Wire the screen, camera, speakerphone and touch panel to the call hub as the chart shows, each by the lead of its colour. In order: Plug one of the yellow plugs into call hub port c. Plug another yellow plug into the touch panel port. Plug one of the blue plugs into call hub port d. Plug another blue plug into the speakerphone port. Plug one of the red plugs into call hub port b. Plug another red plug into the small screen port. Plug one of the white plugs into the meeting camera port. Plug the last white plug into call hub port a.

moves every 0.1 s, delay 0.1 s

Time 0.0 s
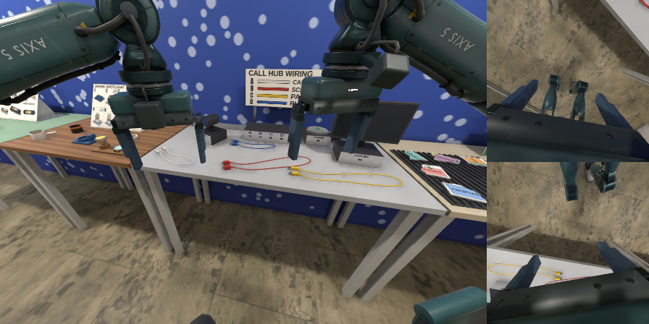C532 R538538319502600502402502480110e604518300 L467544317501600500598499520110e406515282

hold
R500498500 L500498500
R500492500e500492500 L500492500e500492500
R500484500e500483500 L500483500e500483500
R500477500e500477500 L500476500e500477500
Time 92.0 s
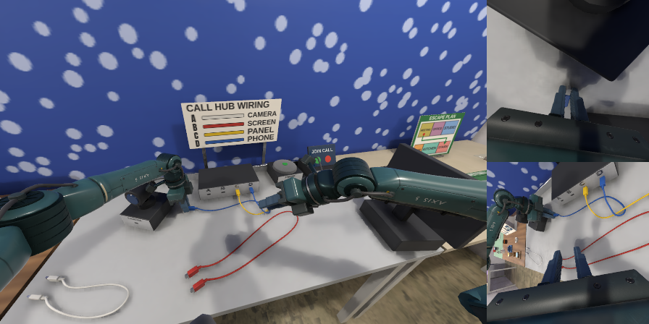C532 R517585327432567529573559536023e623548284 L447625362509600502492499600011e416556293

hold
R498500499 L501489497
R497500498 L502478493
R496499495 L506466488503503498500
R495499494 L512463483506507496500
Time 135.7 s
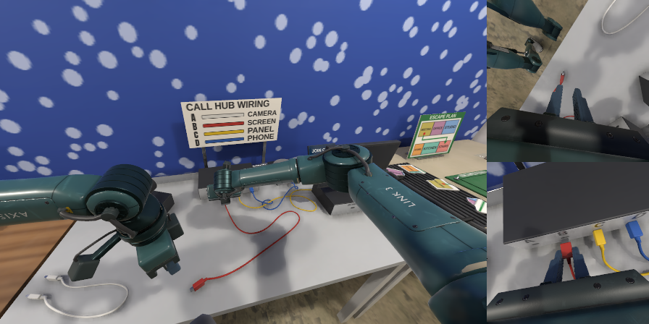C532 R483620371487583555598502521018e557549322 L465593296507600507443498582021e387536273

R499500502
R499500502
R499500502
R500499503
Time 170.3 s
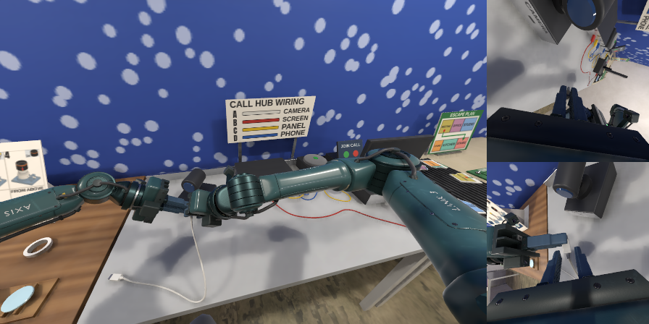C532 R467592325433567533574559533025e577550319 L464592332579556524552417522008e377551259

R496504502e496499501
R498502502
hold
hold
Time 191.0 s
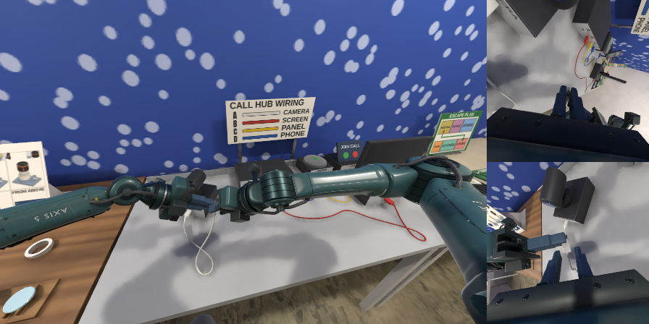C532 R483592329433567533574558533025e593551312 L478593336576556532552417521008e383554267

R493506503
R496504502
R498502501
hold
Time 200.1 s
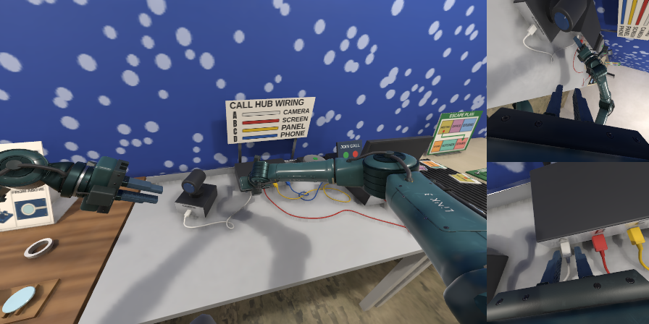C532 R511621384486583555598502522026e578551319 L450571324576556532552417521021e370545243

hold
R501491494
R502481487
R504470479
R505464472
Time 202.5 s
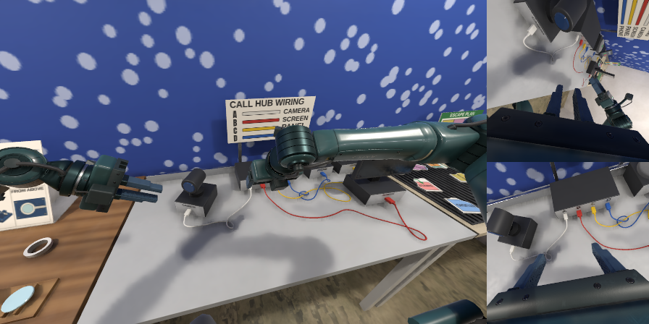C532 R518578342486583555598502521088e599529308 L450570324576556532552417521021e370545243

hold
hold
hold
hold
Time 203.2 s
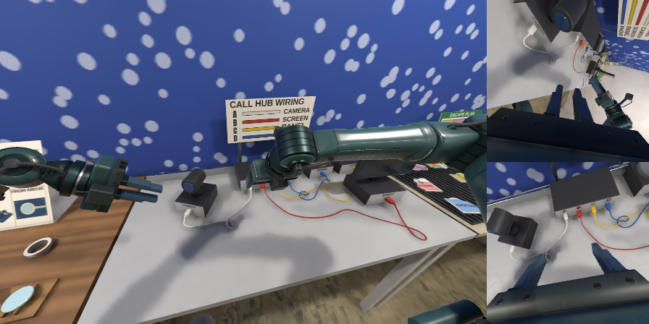C532 R518578343486583555598502521088e599529308 L450570324576556532552417521021e370545243

done
